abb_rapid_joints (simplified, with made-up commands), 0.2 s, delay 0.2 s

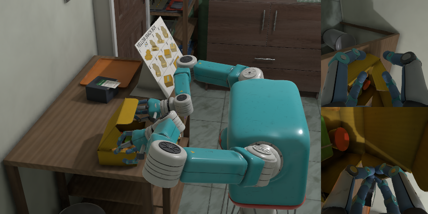R joints 80 49 -76 132 4 -96 139, 526 -124 109, 98 5 -20, 18 -69 71, 0, tips 0 -8 120, 9 0 122, 0 5 122, -5 0 122. L joints 108 63 -88 134 -128 78 151, 489 152 120, 79 -6 -61, 44 75 49, 46, tips 0 29 123, 29 0 123, 0 -30 123, -30 0 123. Torso joints 325. Base. Camera 158 1238 953, 15 -85 -51, -99 -17 -2
T_ROB_R: MoveAbsJ [80.1,48.6,-75.6,131.8,4.3,-95.8,138.9], v10, fine, tool0;
T_ROB_R: g_MoveTo 0.4;
T_ROB_R: Set_thumb [0.0,-8.3,120.3];
T_ROB_R: Set_index [9.3,0.0,122.5];
T_ROB_R: Set_middle [0.0,5.5,122.1];
T_ROB_R: Set_ring [-5.4,0.0,121.9];
T_ROB_L: MoveAbsJ [108.5,62.5,-87.6,134.0,-128.1,78.1,151.2], v10, fine, tool0;
T_ROB_L: g_MoveTo 46.2;
T_ROB_L: Set_thumb [0.0,29.5,123.5];
T_ROB_L: Set_index [29.3,0.0,122.7];
T_ROB_L: Set_middle [0.0,-30.1,123.3];
T_ROB_L: Set_ring [-29.9,0.0,123.2];
Set_torso [324.9];
Set_base [0.0,0.0,0.0];

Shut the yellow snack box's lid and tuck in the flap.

T_ROB_R: MoveAbsJ [80.1,48.4,-75.6,131.8,4.3,-96.0,138.9], v10, fine, tool0;
T_ROB_R: g_MoveTo 0.0;
T_ROB_R: Set_thumb [0.0,5.7,111.2];
T_ROB_R: Set_index [-19.7,5.0,100.4];
T_ROB_R: Set_middle [-1.0,-29.5,84.1];
T_ROB_R: Set_ring [29.5,4.0,85.0];
T_ROB_L: MoveAbsJ [106.2,64.7,-81.7,114.3,-99.2,69.2,136.2], v400, fine, tool0;
T_ROB_L: g_MoveTo 46.5;
T_ROB_L: Set_thumb [0.0,29.5,123.4];
T_ROB_L: Set_index [29.3,0.0,122.6];
T_ROB_L: Set_middle [0.0,-30.8,123.0];
T_ROB_L: Set_ring [-29.8,0.0,123.2];
